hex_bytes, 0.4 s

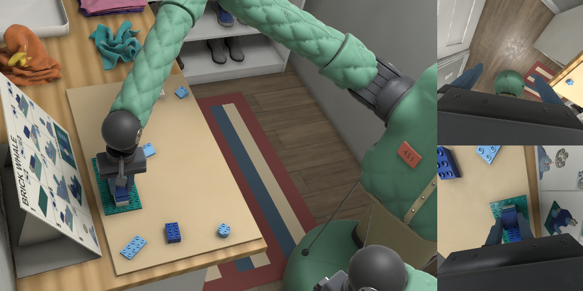R -95 1057 803, 0 100 0, -94 0 -33, 30. L 344 893 397, 0 100 0, -65 0 76, 110. Camera 1134, 10 73 68, 99 -14 0

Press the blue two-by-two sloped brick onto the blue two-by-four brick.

7DF7CA814800800803FFC80480C802800800803000
